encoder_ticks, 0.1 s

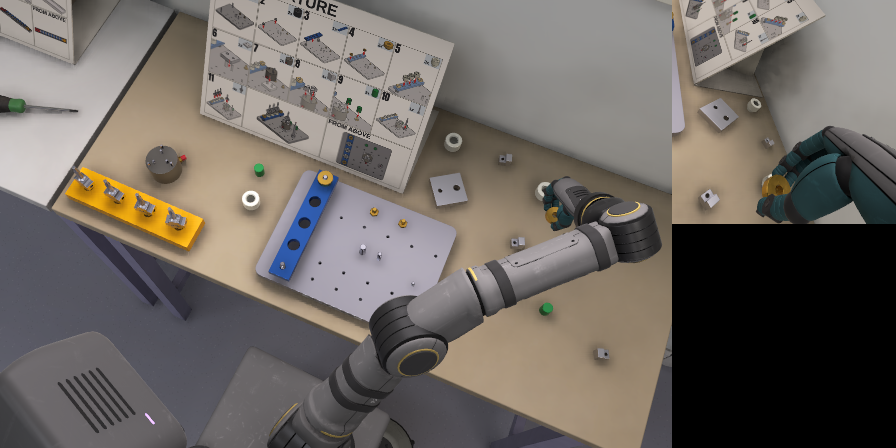R joints 14 38 -41 48 61 92 -75, 534 -195 148, 1 -1 -100, 82 57 0, 20, tips 13 22 106, 17 54 105, 3 55 104. Torso joints 385. Base. Camera 9 -63 1126, 34 16 -93, 44 -90 1
2213,2479,1581,2591,2737,3093,1192,20,13,22,106,17,54,105,3,55,104,385,0,0,2048

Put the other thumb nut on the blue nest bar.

2120,2383,1587,2699,2684,3110,1146,5,13,38,101,17,45,102,4,48,102,385,0,0,2048
